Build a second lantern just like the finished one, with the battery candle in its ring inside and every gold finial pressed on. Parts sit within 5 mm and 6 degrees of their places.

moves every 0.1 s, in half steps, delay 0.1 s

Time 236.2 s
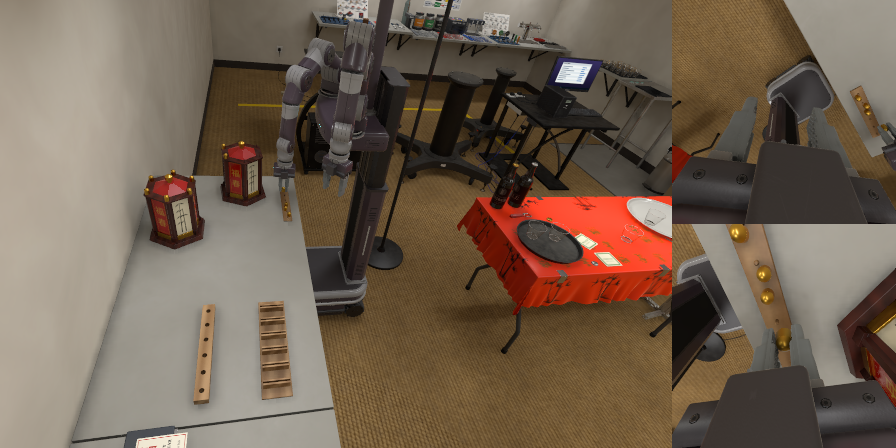C539 R466750617499600499401499490017e477622634 L521694535500600501418500557056e525571559

R450378496
R446380494
R438386494
R421406491
R404430488
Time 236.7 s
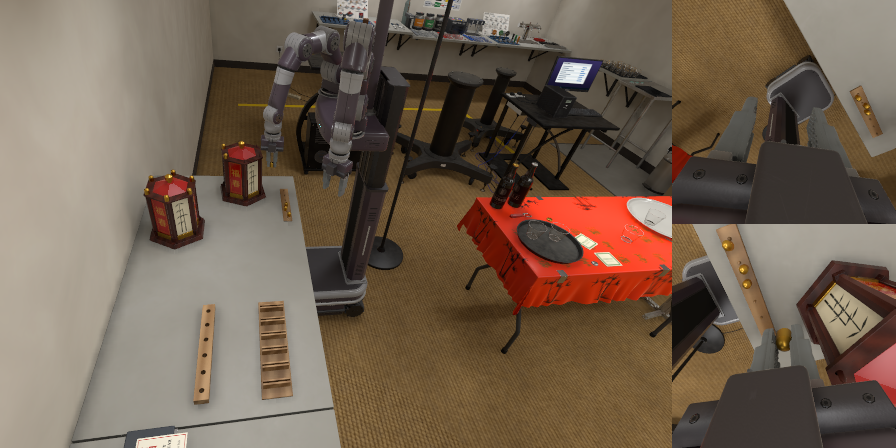C539 R451718615500600499400499490017e473600643 L521694535500600501418500557056e525571559

R396458488
R402478489
R429494494
R456502496
R482502500
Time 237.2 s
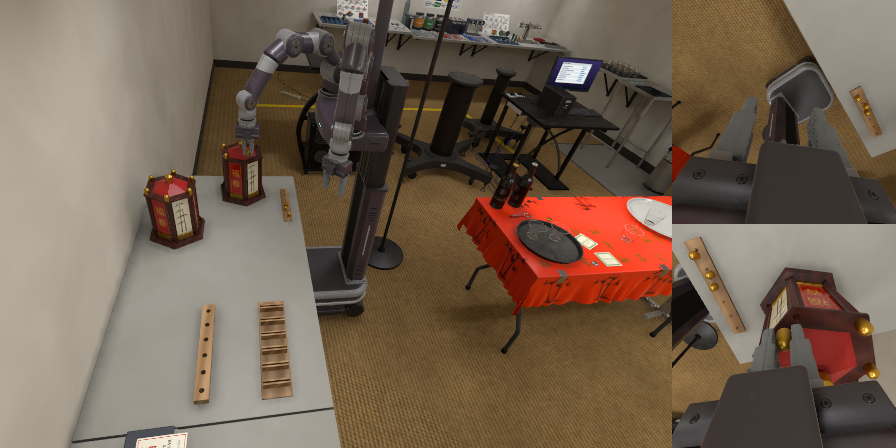C539 R428711612500600500400500490017e464605645 L520694535500600500418500557056e525571559

hold
hold
hold
R500512502
R498526502
